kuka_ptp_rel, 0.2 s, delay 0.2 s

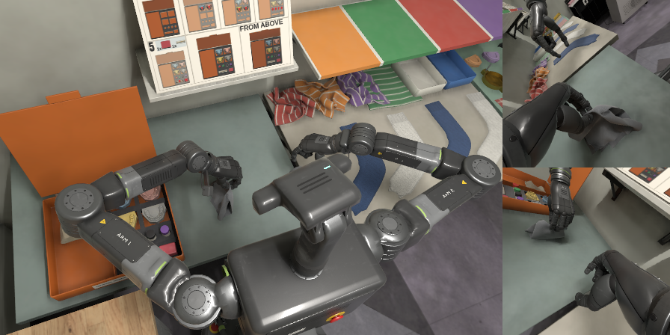R joints 84 82 -82 134 -95 45 -166, 368 -211 937, -1 17 -98, 76 64 11, 28, tips 15 17 124, 15 76 126, 6 43 74, -10 40 66, -22 40 59. L joints 99 38 -105 111 107 -43 -29, 389 32 885, 0 0 -100, 4 100 0, 0, tips 16 -41 123, 21 -56 125, 4 -56 125, -13 -51 122, -28 -52 109. Torso joints 253. Base. Camera -114 215 1901, 46 -23 -86, -34 -94 7

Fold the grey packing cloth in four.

R: PTP_REL {A1 -0.05, A2 -0.02, A3 -0.04, A4 -0.02, A5 -0.05, A6 -0.04, A7 0.00}
L: PTP_REL {A1 -1.22, A2 -3.23, A3 -0.34, A4 -1.73, A5 -2.01, A6 1.29, A7 2.20}
L: GRIP(0.0)
